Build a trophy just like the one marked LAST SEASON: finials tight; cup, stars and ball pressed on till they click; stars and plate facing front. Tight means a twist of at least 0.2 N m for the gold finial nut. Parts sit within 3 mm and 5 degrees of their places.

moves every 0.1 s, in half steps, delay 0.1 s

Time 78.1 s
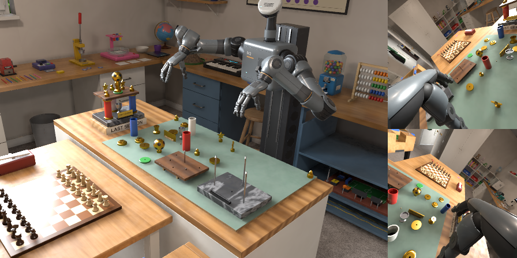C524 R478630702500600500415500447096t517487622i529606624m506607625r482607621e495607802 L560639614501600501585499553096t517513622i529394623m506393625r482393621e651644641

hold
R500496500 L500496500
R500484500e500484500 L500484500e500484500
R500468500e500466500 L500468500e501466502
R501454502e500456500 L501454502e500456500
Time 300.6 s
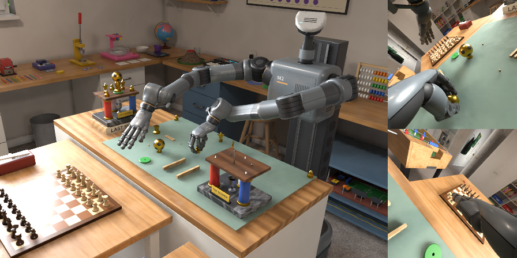C524 R448671593500600500447500415029t559603574i533643596m506653601r478644597e510622689 L507689619497600499583503556017t517469623i525436624m506435624r487459558e592618572

L537444437500510500500t502484495r500499499
L543444428500510500500t503481494i499510497m500509497e558458425
L547444423499512498500t503479492i499511496m500510496r500499499e567454427
L547444423499512498500t503478492m500511496e574458431
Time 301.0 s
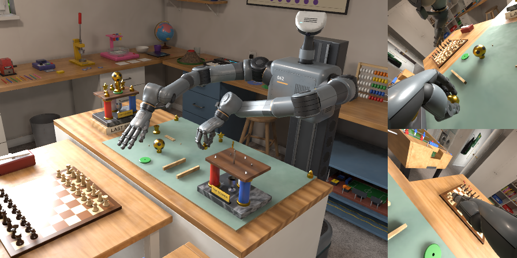C524 R448670593500600500447500415029t559603574i533643596m506653601r478644597e510622689 L517675602497600498587504548017t517469623i525436624m506435624r486458557e606607553

L547444423501512497500e578460441
L547444423501512497500e584462446
L546444421500512500500e591466452
L546444421500512500500e593462462
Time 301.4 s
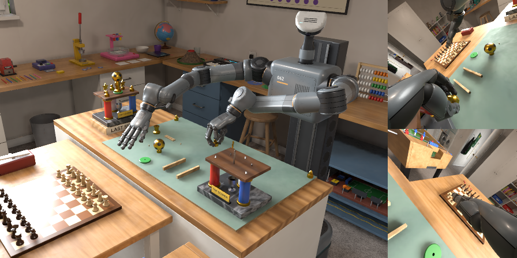C524 R448670593500600500447500415029t559603574i533643596m506653601r478644597e510622689 L527662585496600499592504540017t517469623i525436624m506435624r486457556e624599541

L548450420501512497500
L550456419499512498500
L550466416500512500500
L552478412502514499500
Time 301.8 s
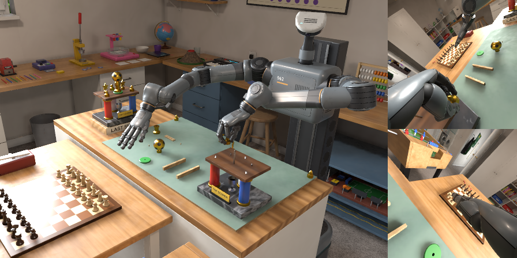C524 R448670593500600500447500415029t559603574i533643596m506653601r478644597e510622689 L538653567496600499595504531017t517469623i525436624m506435624r486457556e645594536

L551488414500514500500e587484497
L548496420500512500500
L537500437499508498500
L528504455499506498500
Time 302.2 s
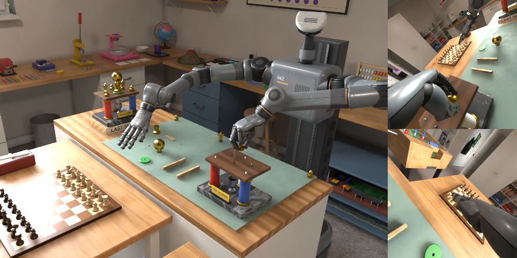C524 R448670593500600500447500415029t559603574i533643596m506653601r478644597e510622689 L548651551496600500597504523017t517469623i525436624m506435624r486457556e660592535

L515504476
L505502489t503485495i499508497m500508497
Lt503486496i499508498m500507497
hold
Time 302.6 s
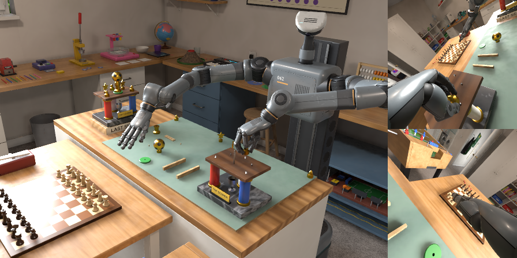C524 R448670593500600500447500415029t559603574i533643596m506653601r478644597e510622689 L550652546497600499598504521018t517469623i525436624m506435624r486457556e665592536

hold
hold
hold
L503506501
L503510501502502499500
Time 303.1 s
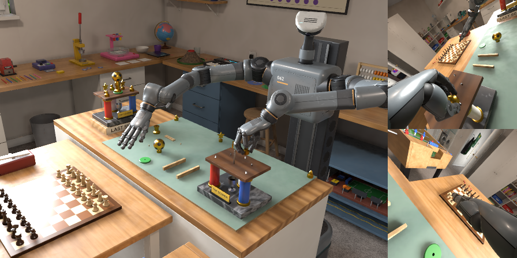C524 R448670593500600500447500415029t559603574i533643596m506653601r478644597e510622689 L550652546497600499598503521018t518470623i525436624m506435624r486457556e665592536

L503514501
L501516502
L501514502
L501510502
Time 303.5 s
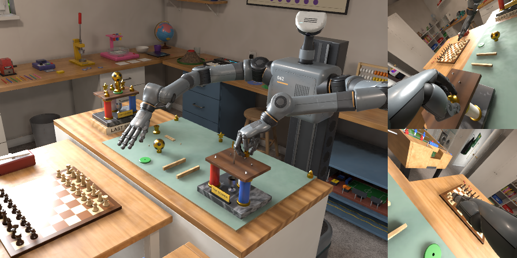C524 R448670593500600500447500415029t559603574i533643596m506653601r478644597e510622689 L551655546497600500598503520018t518470623i525436624m506435624r486457556e665593536

L500508500
L500506500
Lt501485495m500507498
hold
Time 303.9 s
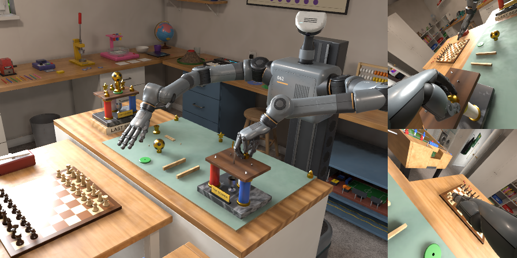C524 R448670593500600500447500415029t559603574i533643596m506653601r478644597e510622689 L551657547497600500598503520018t518470623i525436624m506435624r486457556e664594535

hold
L502502499502530499500t501487496i499508498m500506498
L502502496502562499500t501488497i499507498
R500500500 L502502496500572500500t501487496i499508497
L501502494500570500500t501485495i499509497m500507497
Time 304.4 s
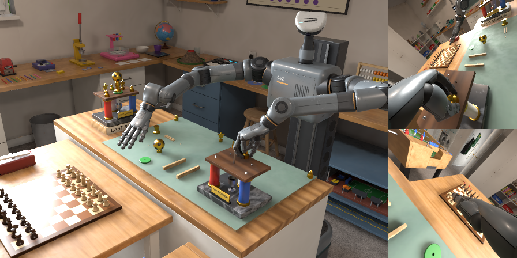C524 R448670593500600500447500415029t559603574i533643596m506653601r478644597e510622689 L551657547498600501600502497018t517469623i525436625m506435624r486457556e664593536

L501502494500570500500t501484495m500508497e473528492
L499502496500578500500t501485495
L499502496500588500500
L499500496502592499500
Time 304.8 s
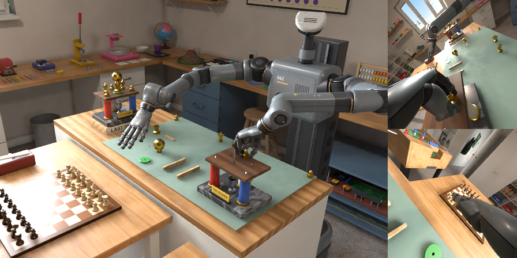C524 R448670593500600500447500415029t559603574i533643596m506653601r478644597e510622689 L551657546498600502583503445018t518469623i525436624m506435624r486457556e658598534

L498500497502592499500
L498502497500592500500e405522513
L498500497500592500500
L496500498499594498500e401506532
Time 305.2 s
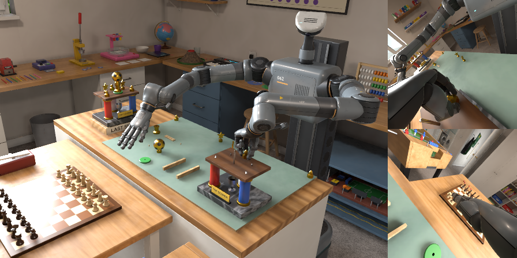C524 R448671593500600500447500415029t559603574i533643596m506653601r478644597e510622689 L551657546499600504529504404017t518469623i525436624m506435624r486457556e641605535

L496502498499588498500t501489497i499507498m500506498
L497500499499556498500t500496499i500503499m500502499e443498526
L500500500499522498500t500501500i500499500m500499500
Lt500501500i500499500
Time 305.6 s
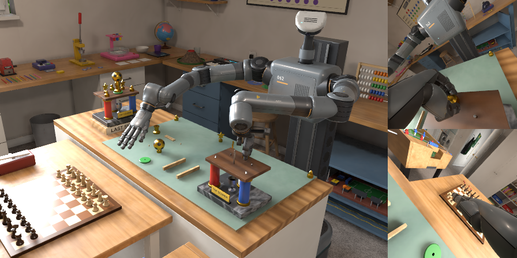C524 R448671593500600500447500415029t559603574i533643596m506653601r478644597e510622689 L551657546502600505471505405018t518470623i525435624m506434624r486457556e623606541

Lt500501500i500498500m500498500
Lt500502500i500498500m500498500
Lt500502500i500497500m500497500
Li500498500m500498500
Lt500502500m500499500r500501504
Lt499503500i500499500r500503506
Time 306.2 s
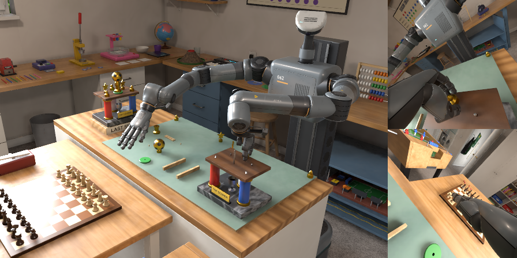C524 R448671593500600500447500415029t559603574i533643596m506653601r478644597e510621689 L551657546502600504468504405026t518473623i526431624m506430624r486457556e623606541

Lr500503507
Lr500501506
hold
L500500500500494500500r500499503
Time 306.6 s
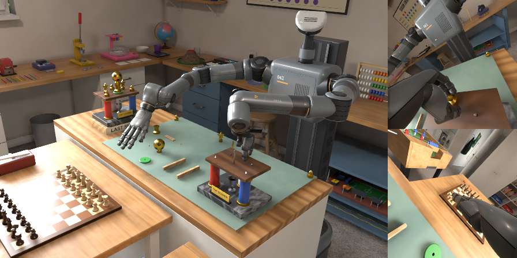C524 R448670593500600500447500415029t559603574i533643596m506653601r478644597e510621689 L551657546502600504468504405029t517475623i526430624m506430624r487461564e622606541

L500500500500460500500t500501501
L500500500498420501500e576488469
L502498499499400503500
L503498501501394502500
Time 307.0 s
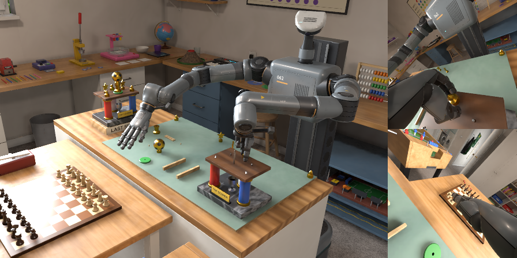C524 R447671593500600500447500415029t559603574i533643596m506653601r478644597e510622689 L550657546501600503498503400030t517476624i526430624m506430624r487460567e630605538

L501498502501394502500e607470484
L501498502501394502500
L499498503501404502500e579456503
L501500502501416502500
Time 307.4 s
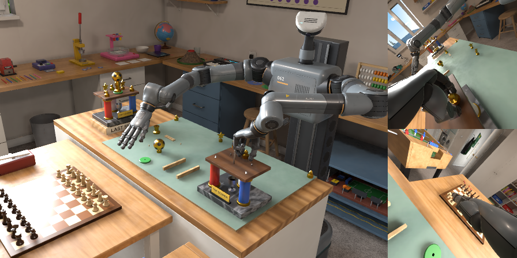C524 R448670593500600500447500415029t559603574i533643596m506653601r478644597e510622689 L550657545499600502571502430030t517477624i526430624m506430624r487460567e653599534

L501500502499422503500e544456512
L499500503499426503500
L501498504499430503500
L501500504501428502500e512520497
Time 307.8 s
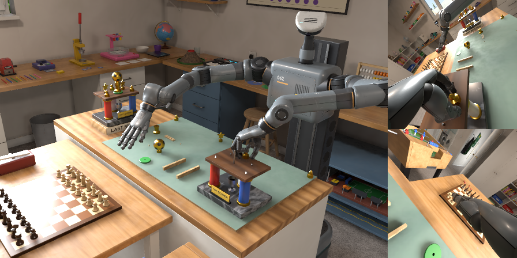C524 R448671593500600500447500415029t559603574i533643596m506653601r478644597e510622689 L550657545498600501598502483030t517477624i526430624m506430624r487460567e662590536

L498500504501420502500e499548488
L498500501498412501500
L498498501498404501500
L497498502498398501500t500497500i500501500m500502500
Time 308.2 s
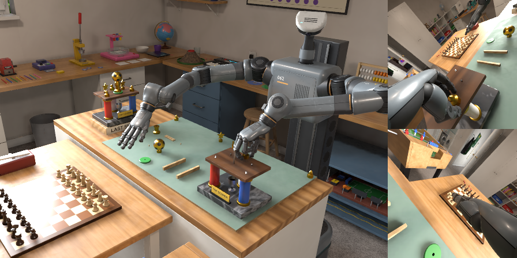C524 R448670593500600500447500415029t559603574i533643596m506653601r478644597e510622689 L551657545498600500586502550030t517477624i526430624m506430624r487460567e659597534

L498500504498396501500t500494500i500504500m500505500
L499500503499400498500t500494500e403504509
L500500500499436498500t500500499i500504500m500505500
L500500500499476498500t501501499i500504500m500505500
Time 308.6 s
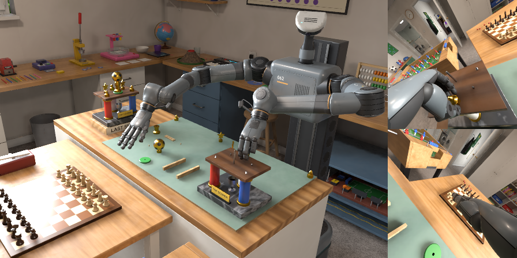C524 R448670593500600500447500415029t559603574i533643596m506653601r478644597e510622689 L550657546498600499536502593024t516474624i525433624m506434624r487460567e644599535

L502500499i500504500m500505500
L500500500499506498500i500504500m500505500
L500500500499540498500i500502500m500499500
L501500502500580500500t500493499i500502499m500502499r500500499
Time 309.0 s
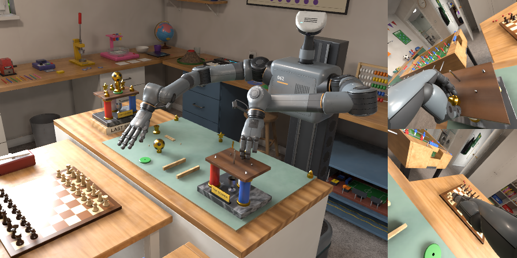C524 R448670593500600500447500415029t559603574i533643596m506653601r478644597e510622689 L550657546499600498527502596021t517476623i525437625m506439625r487460567e641599535

L501500502500602500500t501486497i500504498m500505497r500500497e592492494
L503500501500604500500t501481495i499507497m500509496
L502500499500598500500r500500497
L501500497501592502500i499509497m500510496r500500497e543480507
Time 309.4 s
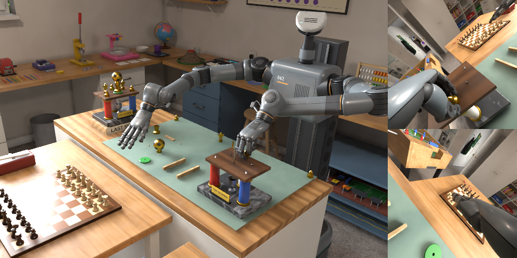C524 R448670593500600500447500415029t559603574i533643596m506653601r478644597e510622689 L550657546499600499582502557018t518472623i525437624m506439624r487459564e658597534

L501500497501586502500i499509498r500500497
L501498497501580502500r500500497
L499498496500576500500
L499500496500574500500m500509496r500499497e474498498
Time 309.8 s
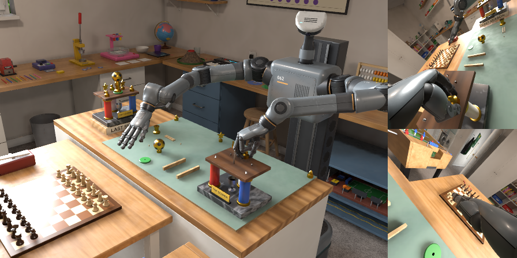C524 R448670593500600500447500415029t559603574i533643596m506653601r478644597e510622689 L550657546498600500600502494018t518472623i525438624m506439624r487459561e664594535

L499500496502574499500
L501500497502576499500
L501500497502586499500t499484495r500499498
L499498498500598500500e418538499
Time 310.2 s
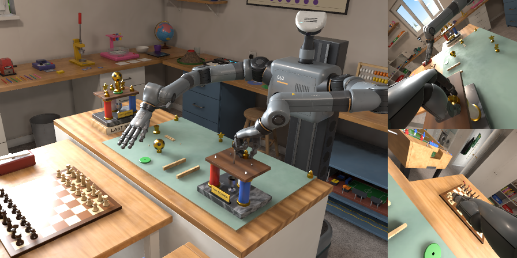C524 R448670593500600500447500415029t559603574i533643596m506653601r478644597e510622689 L550657547498600502581502442017t518472623i525438625m506439624r487459558e656597534

L499498498500606500500
L499500498502606499500e391522520
L499500498502606499500
L497498499499602498500t499488497i499507498m500508497
